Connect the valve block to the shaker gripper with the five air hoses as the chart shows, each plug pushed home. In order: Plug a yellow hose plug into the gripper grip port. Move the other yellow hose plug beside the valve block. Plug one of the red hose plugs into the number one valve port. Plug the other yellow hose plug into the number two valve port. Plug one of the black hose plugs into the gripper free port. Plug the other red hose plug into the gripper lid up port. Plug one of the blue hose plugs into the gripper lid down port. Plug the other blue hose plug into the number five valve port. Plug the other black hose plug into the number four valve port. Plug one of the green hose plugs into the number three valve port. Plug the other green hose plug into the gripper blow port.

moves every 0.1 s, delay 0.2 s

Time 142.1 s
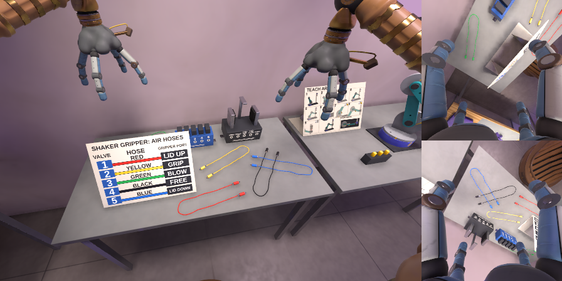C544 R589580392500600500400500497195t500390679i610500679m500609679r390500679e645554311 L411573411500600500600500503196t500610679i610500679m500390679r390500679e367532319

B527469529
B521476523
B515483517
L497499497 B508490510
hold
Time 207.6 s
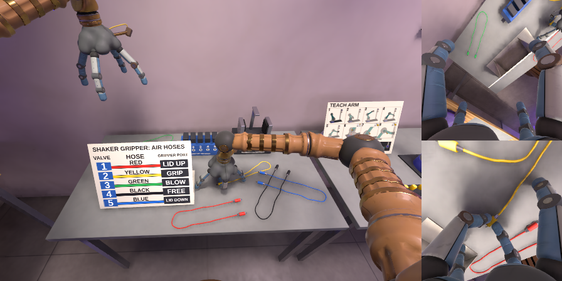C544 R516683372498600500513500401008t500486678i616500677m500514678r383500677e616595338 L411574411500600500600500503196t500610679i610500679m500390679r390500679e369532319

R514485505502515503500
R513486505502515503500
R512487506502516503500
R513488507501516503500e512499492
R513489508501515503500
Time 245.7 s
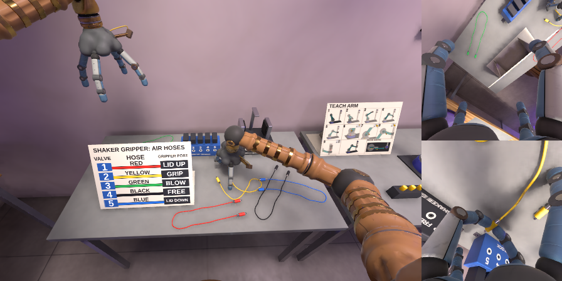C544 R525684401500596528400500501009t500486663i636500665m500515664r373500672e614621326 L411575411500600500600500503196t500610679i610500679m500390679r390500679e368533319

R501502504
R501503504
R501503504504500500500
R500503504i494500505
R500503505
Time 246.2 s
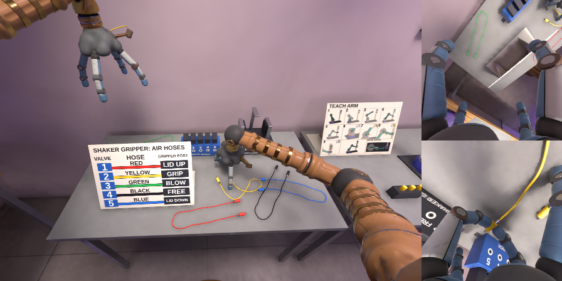C544 R526685403500596528400500501009t500486663i640500662m500515664r373500672e613621327 L411575411500600500600500503196t500610679i610500679m500390679r390500679e368533319

R501503505505500500500
R501503504i492500506
R501503504i492500506
R501503504505500500500
R501503504i492500506
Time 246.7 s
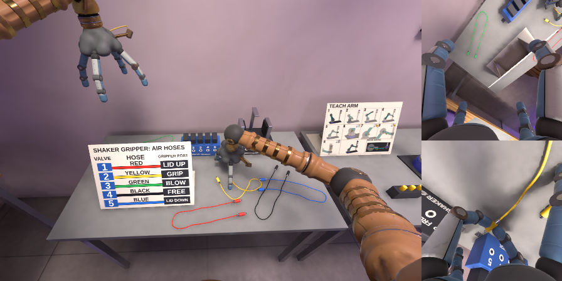C544 R525685405500596528400500501009t500486663i646500658m500515664r373500672e612621328 L411575411500600500600500503196t500610679i610500679m500390679r390500679e368533320

R501503503i493500506
hold
hold
hold
hold
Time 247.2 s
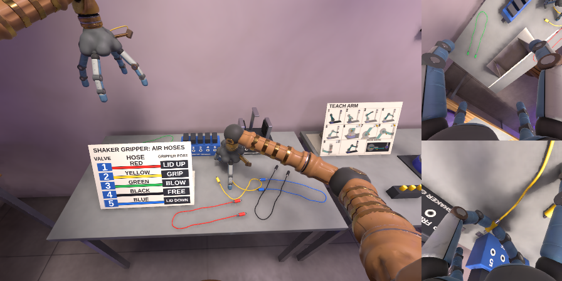C544 R525686406500596529400500500009t500486663i650500654m500515664r373500672e612621328 L411575411500600500600500503196t500610679i610500679m500390679r390500679e368533319

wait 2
R500503502505500500500
R500504503
R501505503
R501505504i491500508
R501506505506500500500
R501506506
R502507507507500500500i491501509
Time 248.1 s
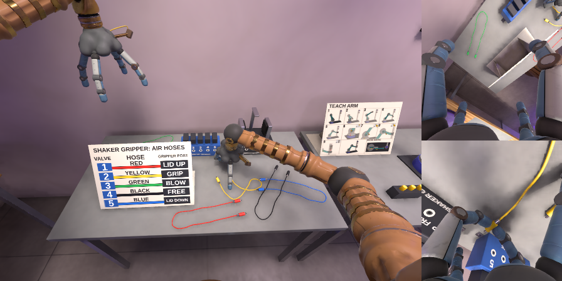C544 R525687407500596528400500500009t500486663i652499651m500515664r373500672e611621329 L411575411500600500600500503196t500610679i610500679m500390679r390500679e369533320

R502507507
R502507506508501500500i491500509
R501507505
R501499499500500500500
hold
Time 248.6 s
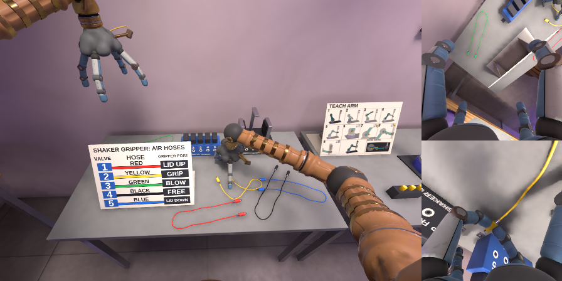C544 R525688409500596528400500500009t500486663i657500646m500515664r373500672e611621329 L411575411500600500600500503196t500610679i610500679m500390679r390500679e369533320

Ri493500507
Ri493500507
hold
Ri491500508
hold
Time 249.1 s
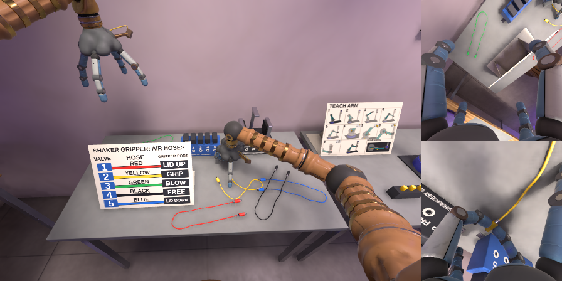C544 R525687409500597525400500500009t500486663i648500655m500515664r373500672e610620330 L411575411500600500600500503196t500610679i610500679m500390679r390500679e368533319

R500500500504500500500i491500508
R501496500505499500500
R501490499506499500500
R502484498506499501500i490500508m499495497
R502481498505499501500i492500507
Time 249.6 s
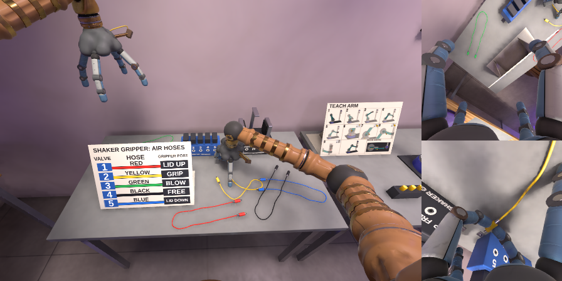C544 R526685409500596527400500500009t500486663i645500658m500515664r373500672e611620329 L411575411500600500600500503196t500610679i610500679m500390679r390500679e369533319

R503480499504498500500
R504479502503497500500i494500504
R506479505502496500500i497500502
R507481508502496500500i497500502e505486505
R509484509501497500500i497500502
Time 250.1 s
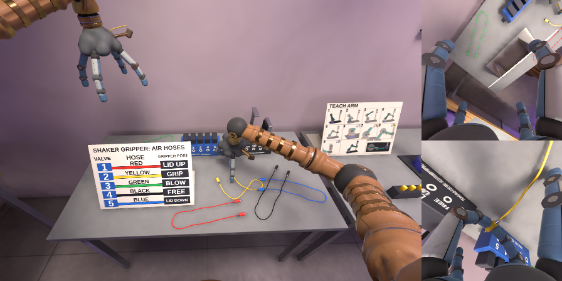C544 R527675410498594534400500496009t500486663i633500668m500515664r373500672e615618328 L411575411500600500600500503196t500610679i610500679m500390679r390500679e368533319

R510488510501497500500
R510494511501496501500
R510498512501496500500
R511499514501497500500
R511499515501497500500
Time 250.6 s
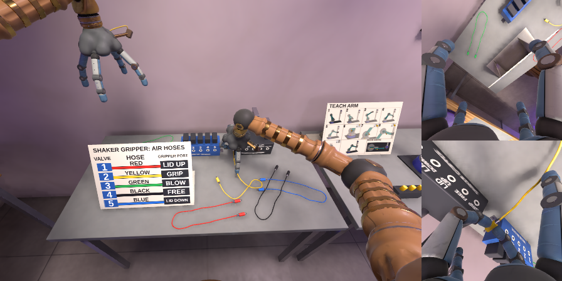C544 R532669416496593535401500488009t500486663i630500670m500515664r373500672e619612329 L411575411500600500600500503196t500610679i610500679m500390679r390500679e368533319

R512498515500496500500
R511498513500497500500
R510499511501498500500
R506500506
R503499502
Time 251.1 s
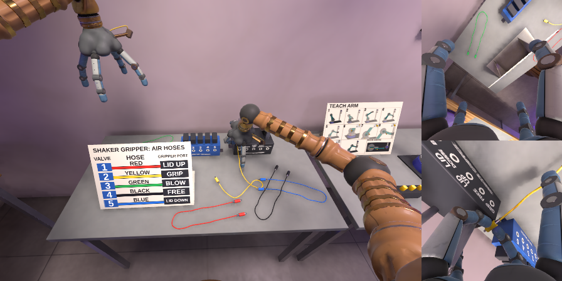C544 R537669424494593535402501482009t500486663i630500670m500515664r373500672e620610329 L411575410500600500600500503196t500610679i610500679m500390679r390500679e368533319

hold
hold
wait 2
R500500499
hold
R501500500i499500500m501494496
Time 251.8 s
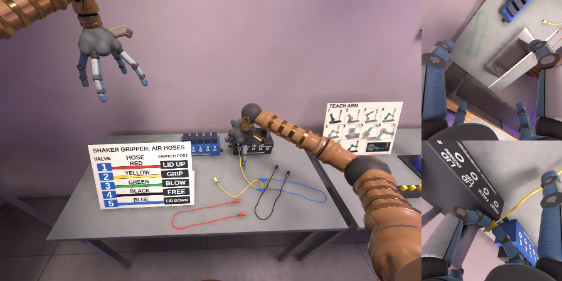C544 R538669425494593536402501482009t500486663i630500670m500515664r373500672e620610329 L411575410500600500600500503196t500610679i610500679m500390679r390500679e368533319

R501501501499500500500
R500501501i499500501
R499501501i498500501
R500501501
R500501500500499501500
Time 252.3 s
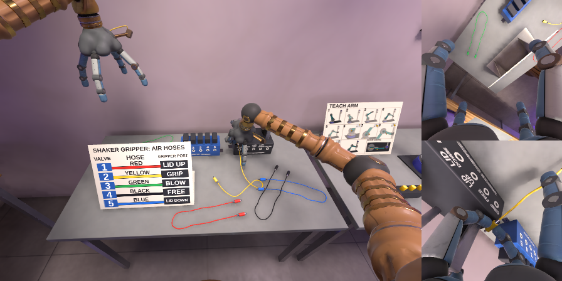C544 R538670426494593535402500482009t500486663i629500671m501515664r373500672e619610330 L411575410500600500600500503196t500610679i610500679m500390679r390500679e368533319

R500501500
R501502499500500500500
R500502499
R500502499
R500503499
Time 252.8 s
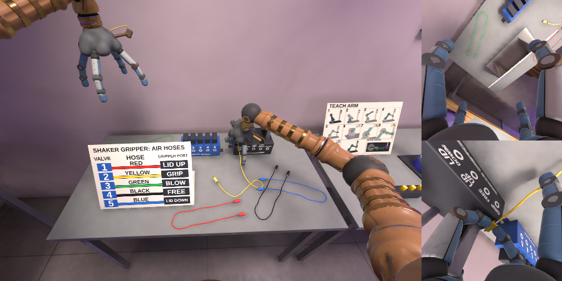C544 R538671427493594535402500481009t500486663i626500672m500514663r373500672e619610330 L411575410500600500600500503196t500610679i610500679m500390679r390500679e368533319

R501504499
hold
R500499499
hold
R500499499
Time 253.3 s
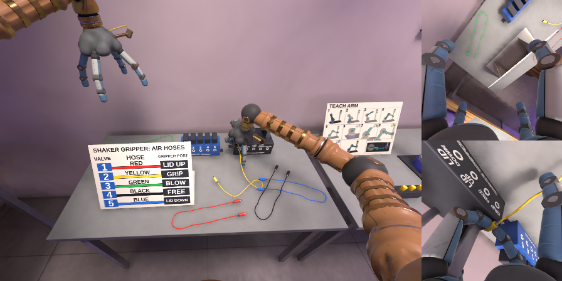C544 R538671427493594535402500481007t500487662i626500672m500514662r373500672e619610330 L411575411500600500600500503196t500610679i610500679m500390679r390500679e368533319

hold
hold
hold
hold
hold
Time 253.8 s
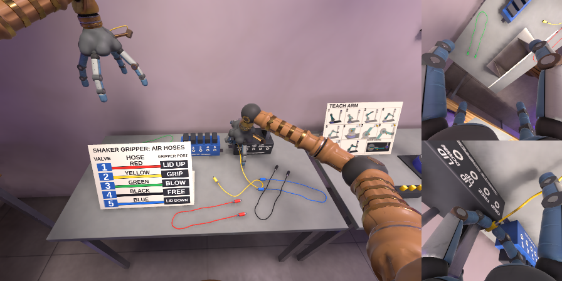C544 R538671427493594535402500481007t500487663i626500672m501513662r373500672e619610330 L411575410500600500600500503196t500610679i610500679m500390679r390500679e368533319

hold
hold
hold
hold
hold
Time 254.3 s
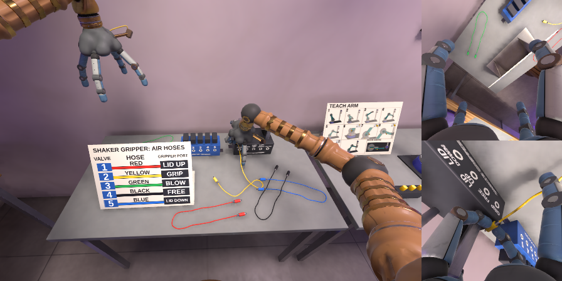C544 R538671427493594535402500481007t500487663i626500672m501513662r373500672e619610330 L411575410500600500600500503196t500610679i610500679m500390679r390500679e368533319

hold
R501500499
hold
R501501498
hold
hold
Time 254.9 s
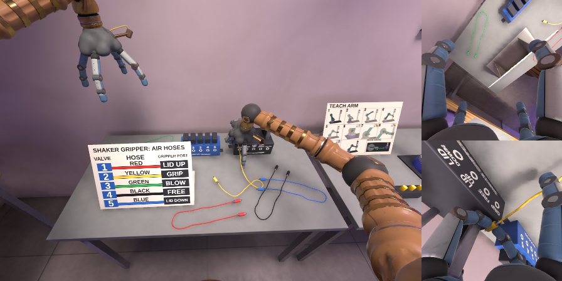C544 R538671427493594535402500481007t500487663i626500672m501513662r373500672e619610330 L411575410500600500600500503196t500610679i610500679m500390679r390500679e368533319

hold
R500502498
hold
hold
hold
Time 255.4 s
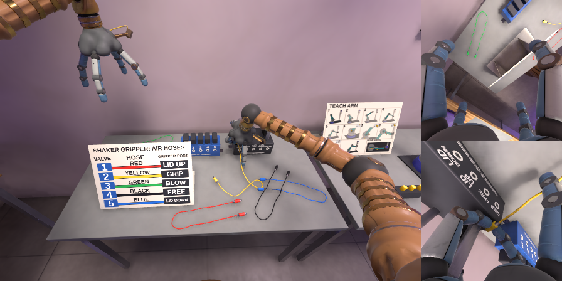C544 R538671427493593535402500481007t500487662i626500672m500513662r373500672e619610330 L411575411500600500600500503196t500610679i610500679m500390679r390500679e368533319

hold
R501502498
hold
hold
hold
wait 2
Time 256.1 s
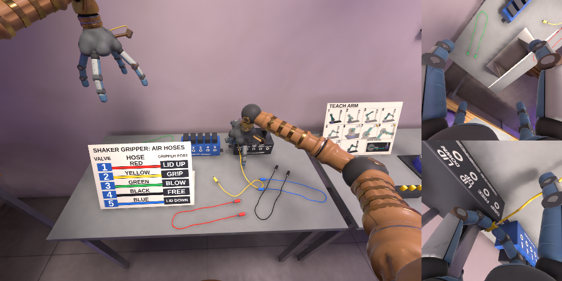C544 R539671427493593535402500481007t500487662i626500672m500513662r373500672e619611330 L411575411500600500600500503196t500610679i610500679m500390679r390500679e368533319

R500502498502500500500
R500502498503500501500
R500501498504500501500
R501502498505500501500
R501502498504500501500
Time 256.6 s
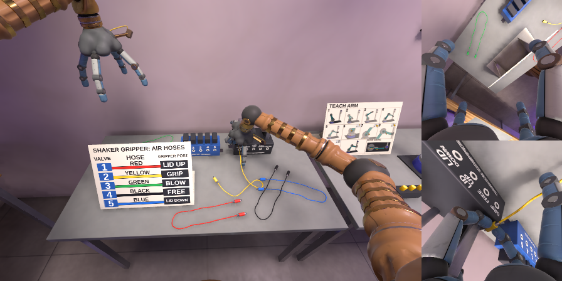C544 R538671427493592538402500481007t500487662i626500672m500513662r373500672e620611329 L411575411500600500600500503196t500610679i610500679m500390679r390500679e368533319

R501500497503500501500
R501499497
R501498497
R502497497
R501496498
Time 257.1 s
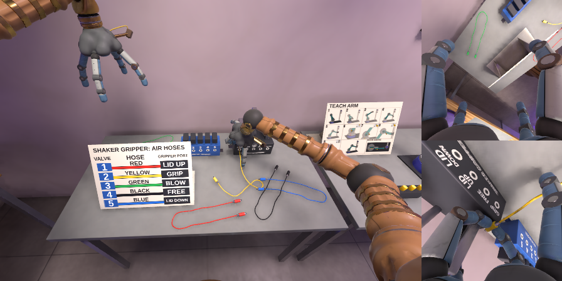C544 R538671426491590543402500481007t500487663i626500672m500513662r373500672e622614326 L411575411500600500600500503196t500610679i610500679m500390679r390500679e368533319

R500496499
hold
hold
hold
R500498495499501498500m499496498
R500497490498502495500
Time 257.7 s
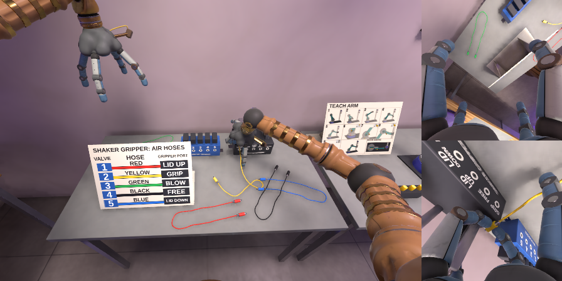C544 R539670426491590543402500481007t500487663i626500672m501513662r373500672e622613325 L411575411500600500600500503196t500610679i610500679m500390679r390500679e368533319

R499496487496503493500
R498496486495504491500
R499497488494504490500
R500499491493505491500
R500501494493505491500
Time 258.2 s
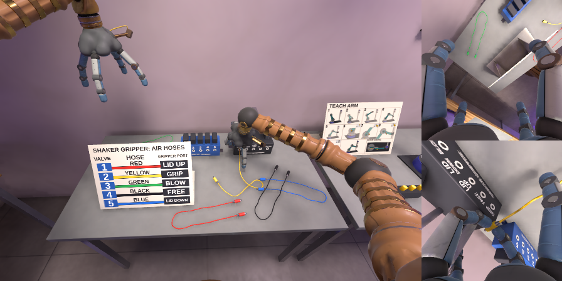C544 R538669421502592538402509485007t500487663i626500672m500514663r373500672e619610329 L411575411500600500600500503196t500610679i610500679m500390679r390500679e368533319

R500503495494505491500
R500505495494506491500
R501506496494506491500
R502507498496504493500
R503509500497503496500
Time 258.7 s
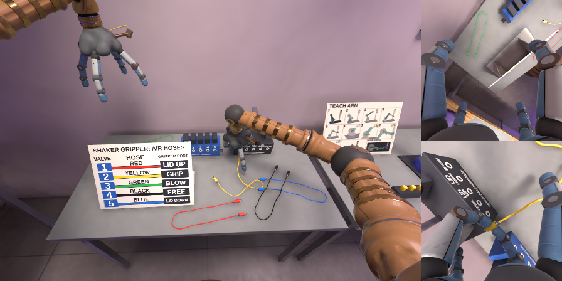C544 R539670417521594526403524493007t500487663i626500672m500514663r373500672e609605338 L411575410500600500600500503196t500610679i610500679m500390679r390500679e368533319

R503509501498501498500e491499505
R504508501
hold
hold
hold
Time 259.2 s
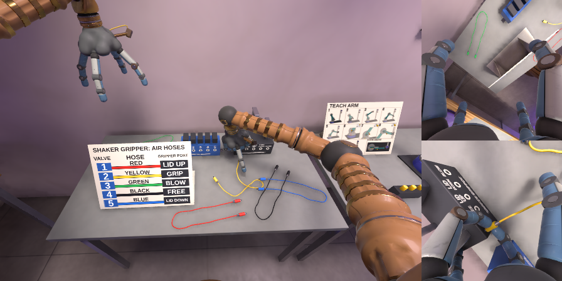C544 R541675417529594519405531495007t500487663i626500672m500514663r373500671e604604341 L411575410500600500600500503196t500610679i610500679m500390679r390500679e368532319

hold
R501501498
R501501497
R501502496
R501503495
R502503495
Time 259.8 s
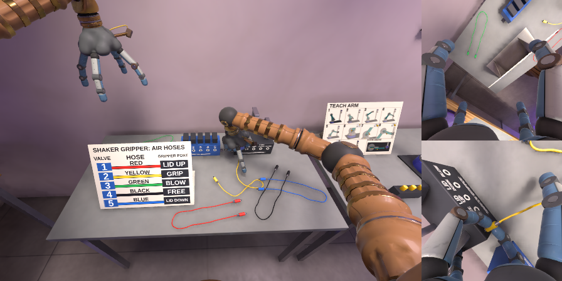C544 R541675417529594520405531495007t500487663i626500672m500514663r371500670e605605340 L411575410500600500600500503196t500610679i610500679m500390679r390500679e368532319

R502504495m501496497
R502504495
R502505496
R502505496
R502506496
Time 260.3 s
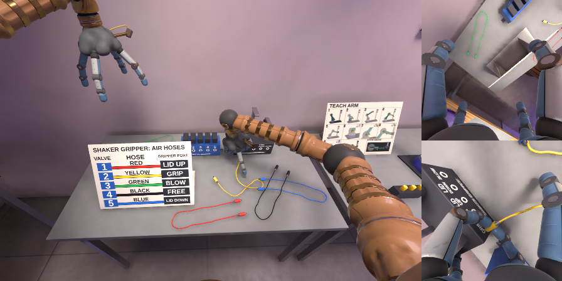C544 R541677415529593521405530496007t500487663i626500672m500514663r366499667e606606339 L411574410500600500600500503196t500610679i610500679m500390679r390500679e369532319

R503507496r508501505
R503507496
R504508496r508501506
R504508496r508501506
R504509497r508501506
